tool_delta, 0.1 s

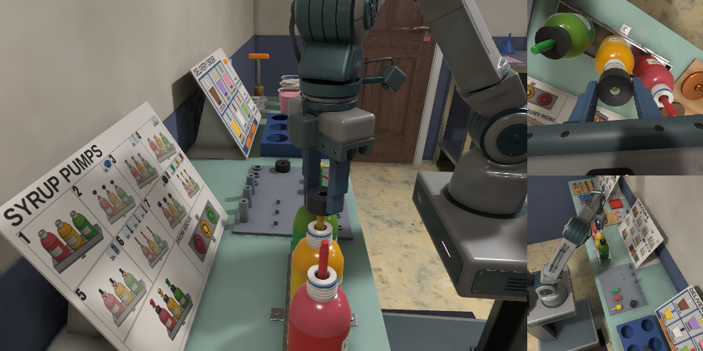R 76 244 427, 1 100 0, 47 -1 -88, 41. Camera 1265, 0 45 89, 100 0 0

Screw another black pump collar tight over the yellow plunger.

R500500506500500500490
